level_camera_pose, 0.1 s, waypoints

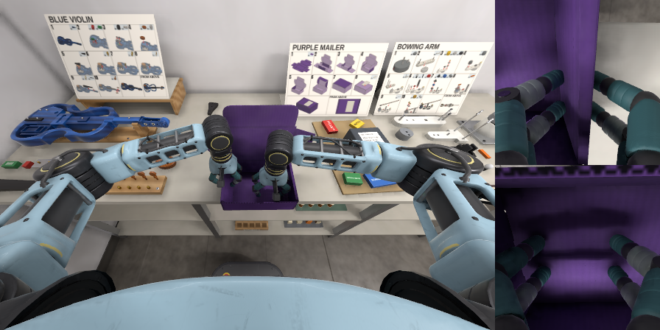R 78 524 264, 0 100 0, -100 0 -1, 62, tips 19 -39 130, 19 39 130, -19 41 131, -19 -38 131. L -73 504 292, 0 100 0, -100 0 -1, 19, tips 19 15 129, 19 -20 130, -19 -19 130, -19 15 129. Base. Head 0 55. Camera 541, 0 82 57, 100 0 0
R519631316500600500400500499062t500500500i500500500m500500500r500500500 L482626323500600500400500499019t500500500i500500500m500500500r500500500 B500500500 E500500

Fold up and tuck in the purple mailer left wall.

R520634316500600500400500499072t500494501i500505500m500502501r500493501 L481626323509600500400509499003t500495498i500518493m500516494r500487495 E502499
